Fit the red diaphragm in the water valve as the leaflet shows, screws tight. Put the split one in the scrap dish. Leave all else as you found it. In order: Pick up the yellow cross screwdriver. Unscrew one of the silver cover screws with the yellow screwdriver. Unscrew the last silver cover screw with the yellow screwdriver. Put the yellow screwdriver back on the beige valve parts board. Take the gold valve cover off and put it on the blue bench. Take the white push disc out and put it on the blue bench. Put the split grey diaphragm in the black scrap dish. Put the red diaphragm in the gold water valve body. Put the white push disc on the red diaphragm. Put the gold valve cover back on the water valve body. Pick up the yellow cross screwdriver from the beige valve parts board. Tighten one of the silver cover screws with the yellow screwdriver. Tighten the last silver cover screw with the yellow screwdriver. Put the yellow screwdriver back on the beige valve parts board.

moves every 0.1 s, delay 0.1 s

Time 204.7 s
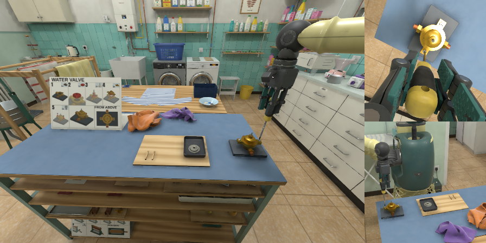C533 R585561367503600499474502597031e651503269

R502499494500446500500e514520501
R503500496499447500500e513519502
R505500498499447500500e512519502
R506500497500447500500e511518501
R506500498500447500500e511518501
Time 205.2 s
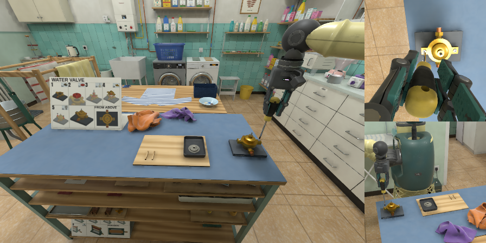C533 R587560365503600501405502530031e658514270

R505500499500448500500e509517502
R506501500500448500500e508517503
R506500502500449500500e507515503
R505499503500449500500e505513504
R502500504500450499500e504513505
